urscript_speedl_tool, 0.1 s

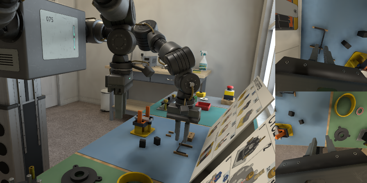R -44 201 577, 0 100 0, -19 0 -98, 30. L 173 324 670, 0 100 0, -89 0 46, 18. Base. Camera 361, 1 23 97, 100 -4 0

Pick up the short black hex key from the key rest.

speedl(in_tool([0.000, 0.000, 0.000, 0.00, 0.00, 0.00]), a=5) # right
rq_move(185) # right
speedl(in_tool([0.000, -0.001, 0.034, 0.00, 0.00, 0.00]), a=5) # left
rq_move(212) # left
set_base([0.000, 0.000, 0.00])
